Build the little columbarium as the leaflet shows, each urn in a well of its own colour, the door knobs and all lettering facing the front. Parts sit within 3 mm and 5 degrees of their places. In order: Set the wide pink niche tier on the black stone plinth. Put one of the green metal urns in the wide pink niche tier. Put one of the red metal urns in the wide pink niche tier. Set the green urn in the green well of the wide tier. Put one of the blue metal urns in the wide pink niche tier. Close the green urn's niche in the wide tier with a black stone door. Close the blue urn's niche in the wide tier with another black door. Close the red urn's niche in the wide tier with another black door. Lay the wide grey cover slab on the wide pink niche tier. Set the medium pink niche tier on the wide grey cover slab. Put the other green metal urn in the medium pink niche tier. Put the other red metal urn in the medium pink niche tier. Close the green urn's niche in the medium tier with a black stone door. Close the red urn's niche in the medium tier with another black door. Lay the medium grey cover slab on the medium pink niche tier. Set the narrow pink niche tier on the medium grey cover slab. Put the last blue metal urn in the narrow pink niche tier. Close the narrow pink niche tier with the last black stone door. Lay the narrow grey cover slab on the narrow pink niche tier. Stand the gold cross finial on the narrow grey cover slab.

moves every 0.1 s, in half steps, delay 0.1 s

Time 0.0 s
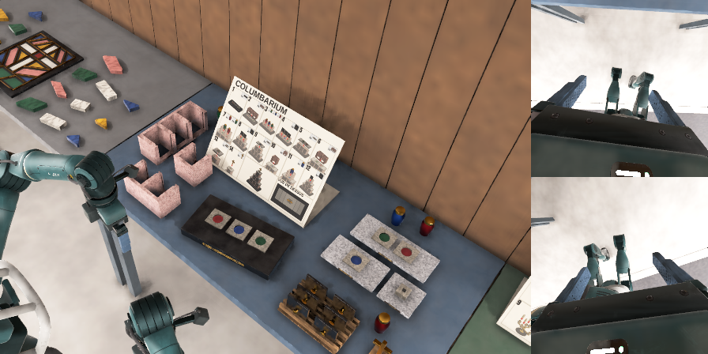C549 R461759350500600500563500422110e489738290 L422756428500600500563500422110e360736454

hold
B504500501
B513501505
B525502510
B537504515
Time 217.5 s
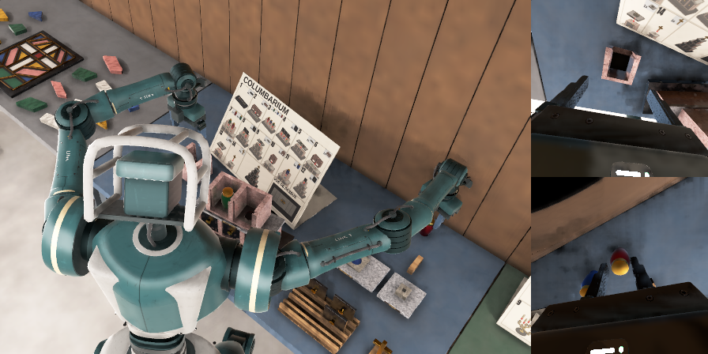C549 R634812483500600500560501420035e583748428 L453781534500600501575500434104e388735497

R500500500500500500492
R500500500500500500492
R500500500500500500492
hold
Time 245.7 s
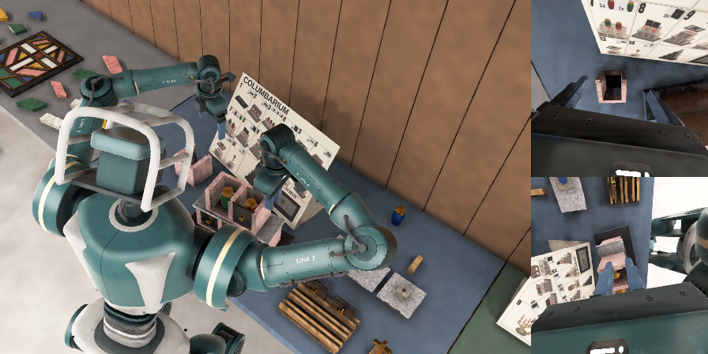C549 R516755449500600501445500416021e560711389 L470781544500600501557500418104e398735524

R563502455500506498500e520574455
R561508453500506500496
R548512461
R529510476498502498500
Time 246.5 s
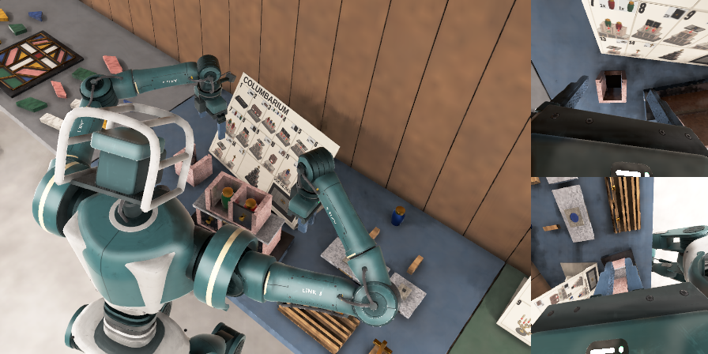C549 R535757435500600500441500419020e565735375 L470781544500600501557500418104e398735524

R517506487e489502473
R515506487500502498500e489502473
R515508485e489504475
R515506485e489504475
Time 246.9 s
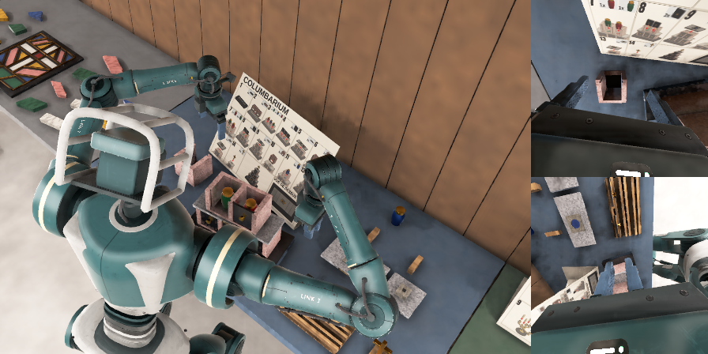C549 R538758432500600500440500420020e564738370 L470781544500600501557500418104e398735524

R513506485e489504477
R513506487500502500500e489502475
R515506485e487502475
R517510481
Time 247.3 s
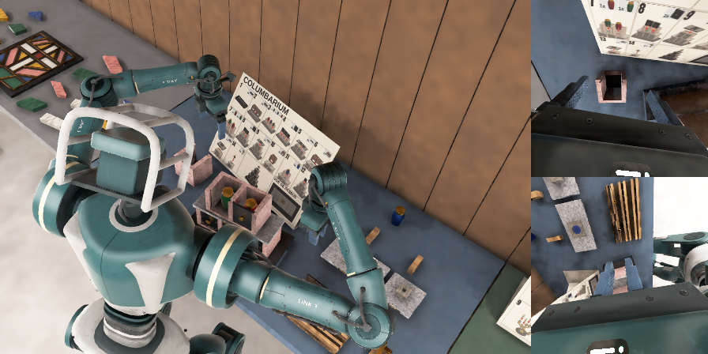C549 R541760429500600500439500421020e561739365 L470781544500600501557500418104e398735524

R532518468498502500500
R545524454500504500500e419446411
R551528447500506500500e407444415
R549532447
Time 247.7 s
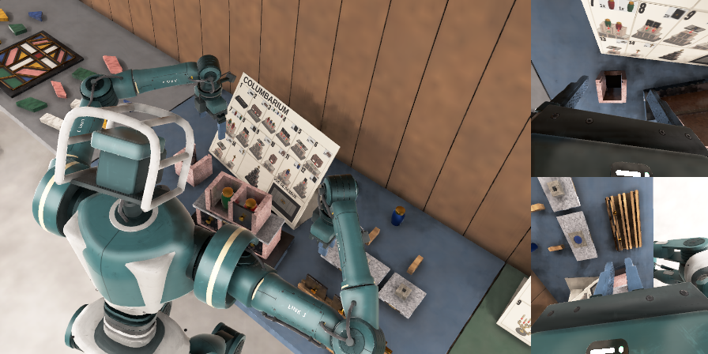C549 R548764422500600500438500422020e550732351 L470781544500600501557500418104e398735524

R544540456500502500500
R540550468500502500500
R529560480500502498500
R521568489500502498500
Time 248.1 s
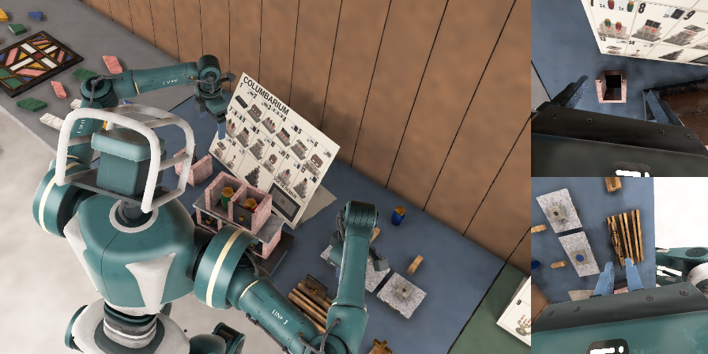C549 R558773412499600500436500423020e538729341 L470781544500600501557500418104e398735524

R516574497
R516574501
R516572503
R512562503
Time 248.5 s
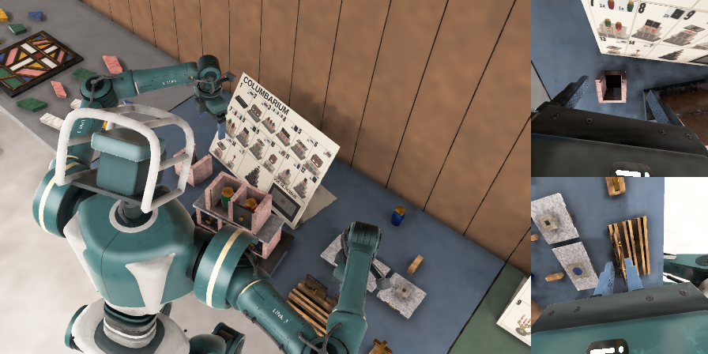C549 R562789411500600500435500424020e537730340 L470781544500600501557500418104e398735524

R508546502
R504528502
R502518500
R500518500
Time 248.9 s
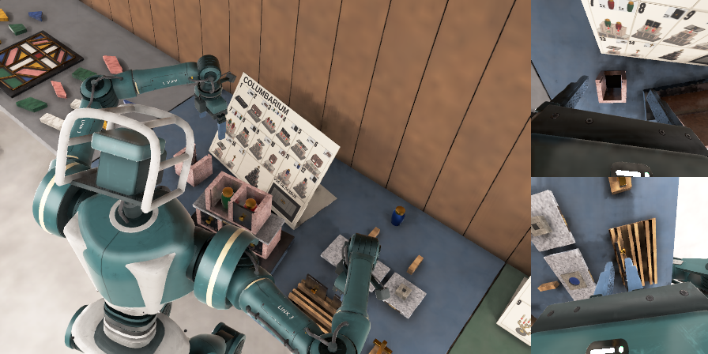C549 R564799412500600500435500424020e540730342 L470781544500600501557500418104e398735524

R500526500
R500534500
R500536500
R500534498
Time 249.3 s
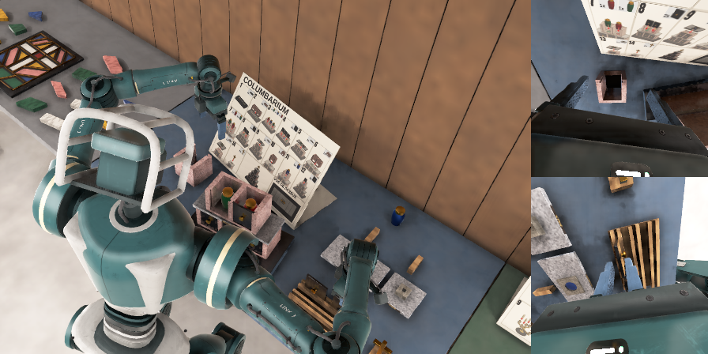C549 R564805412500600500435500424020e541730343 L470781544500600501557500418104e398735524

R500524498
R500516500
hold
hold
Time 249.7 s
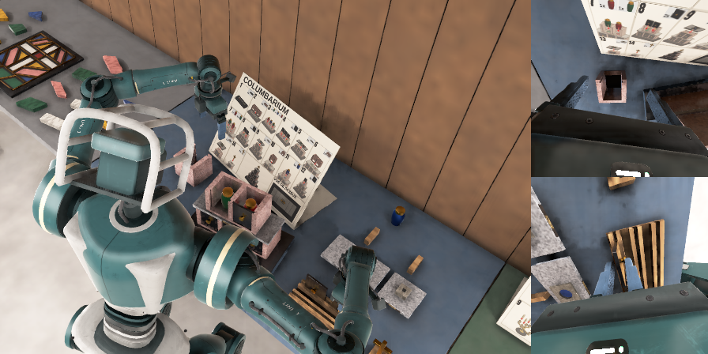C549 R564811411500600500435500424020e542730344 L470781544500600501557500418104e398735524

R500498500500500500480
hold
hold
hold
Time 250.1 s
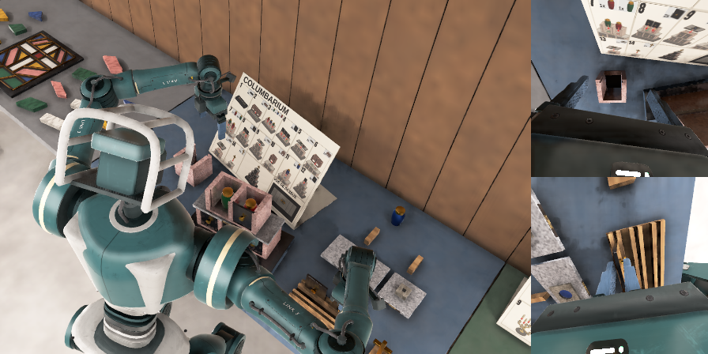C549 R564811411500600500435500424011e542730344 L470781544500600501557500418104e398735524

hold
hold
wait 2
R500490502
R500476502
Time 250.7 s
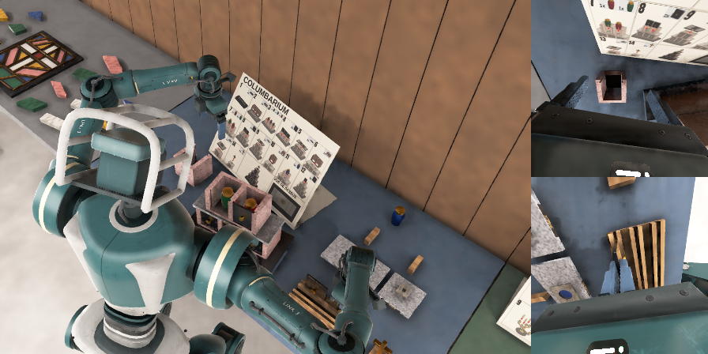C549 R564811411500600500435500424005e542730344 L470781544500600501557500418104e398735524

R498454500
R498436500
R498426500e487500487
R498424506
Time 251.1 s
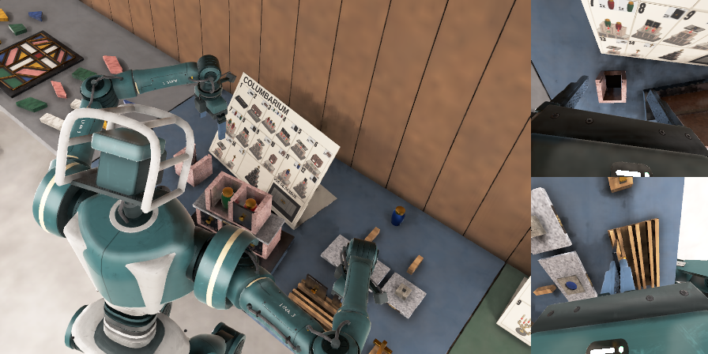C549 R564801412500600500435500424005e540729342 L470781544500600501557500418104e398735524

R493432526500498500500
R487448549500496500500
R482466567500496500500
R478480575500496502500
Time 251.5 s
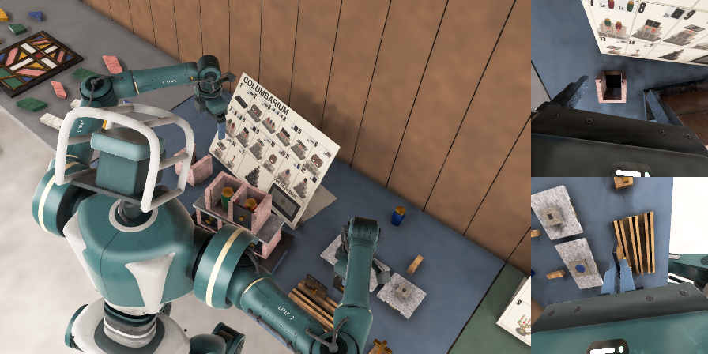C549 R562787417501600500436501423005e543731344 L470781544500600501557500418104e398735524

R478486575500494502500
R478486575500494500500
R478484575500494500500
R472480573502494500500
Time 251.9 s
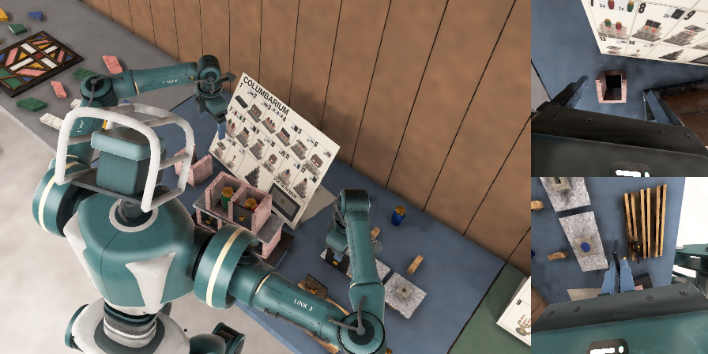C549 R557783433500600500439500420005e558739359 L470781544500600501557501418104e398735524

R465470560
R457460546e533546594
R462460532e518508569 Le500500500
R471466522e510480543 Le502502500
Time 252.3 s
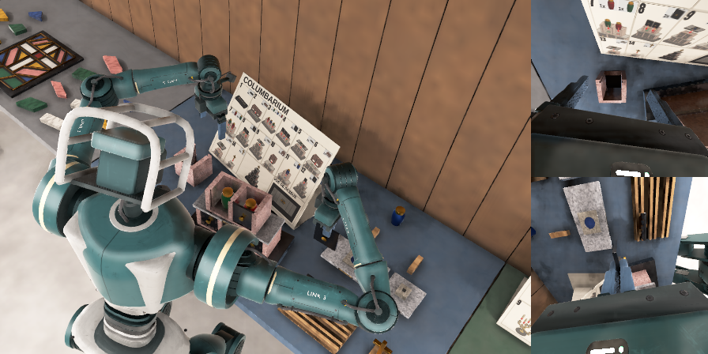C549 R550776447500600501442500419005e568753381 L470781544500600501557501418104e398735524

R475470517e506472530 Le500504500
R471468518e504468534 Le498502500
R461456524e504460544
R452446529e501450554
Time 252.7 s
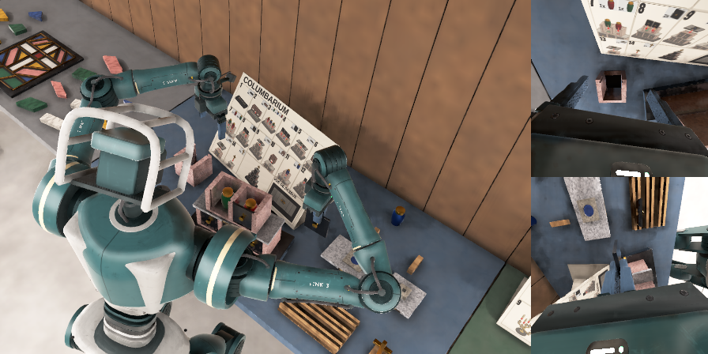C549 R544769451500600500442500419005e570747389 L470781544500600501557501418104e398735524

R452444531e497444556
R452444531e493444556
R444452531500498500500e487442553
R434464528e481440547
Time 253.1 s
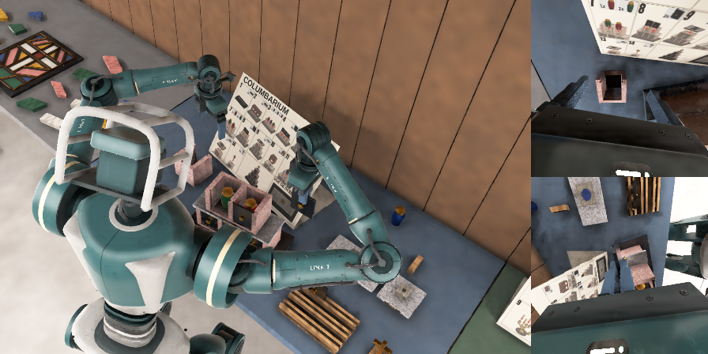C549 R533757458500600500441500419005e570736401 L470780544500600501557500418104e398735524

R427478524500496500500e480446543
R423490518
R421498516500496502500
R419498516500494502500
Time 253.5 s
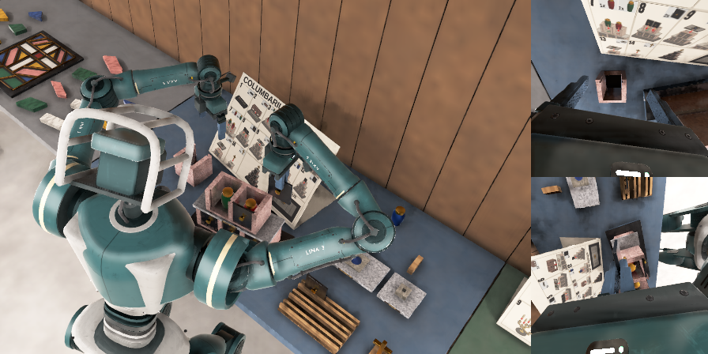C549 R518752463501600500443500418005e565724412 L470781544500600501557500418104e398735524

R417500515
R417502515500496500500e467464556
R421502518502496500500
R423500518502496502500
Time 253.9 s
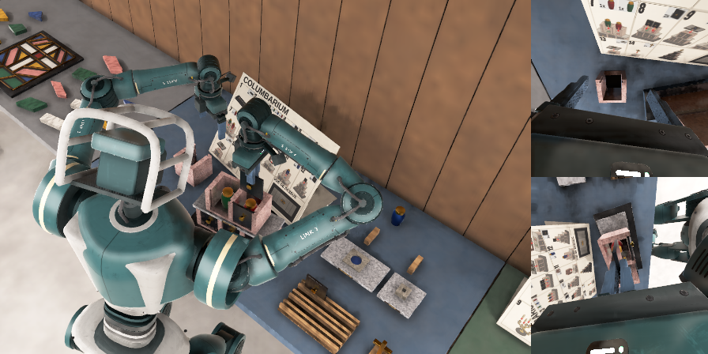C549 R500752467501600500446500416005e559717425 L470781544500600501557500418104e398735524

R429498516500496502500
R437498513500496500500
R455498510500496500500
R472502506
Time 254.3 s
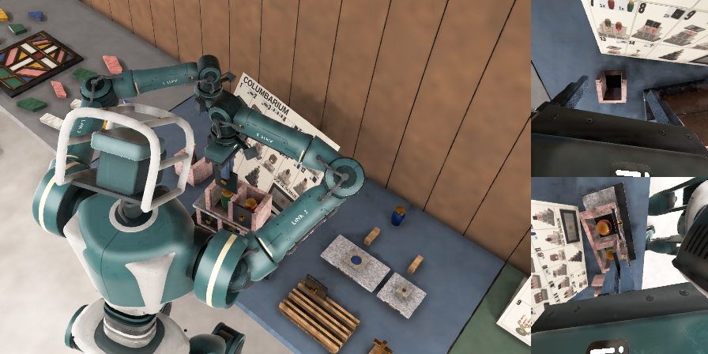C549 R484752470501600500449500414005e550711437 L470781544500600501557500418104e398735524

R490506503
R498512500
R502520498
R502524500e506504498
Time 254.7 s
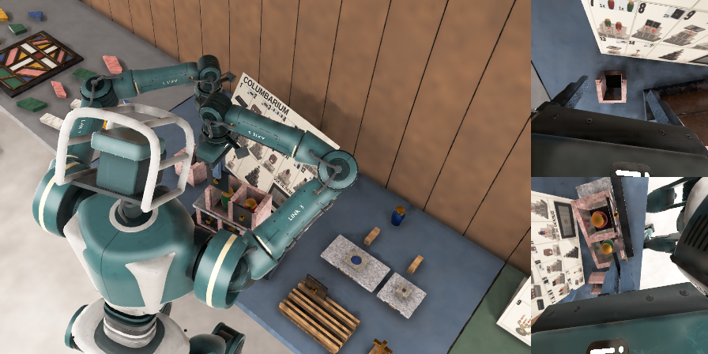C549 R480753471500600500450500414005e547711440 L470781544500600501557500418104e398735524

R502522500
R500512500
R500506500
hold
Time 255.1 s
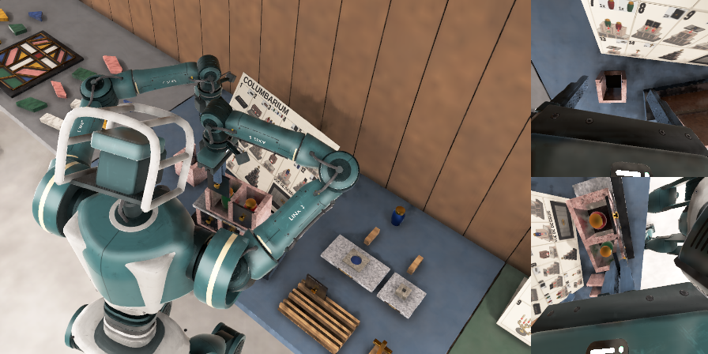C549 R481758471500600500450500414005e548712440 L470781544500600501557500418104e398735524

hold
hold
R500498498
R502498496
R502500496
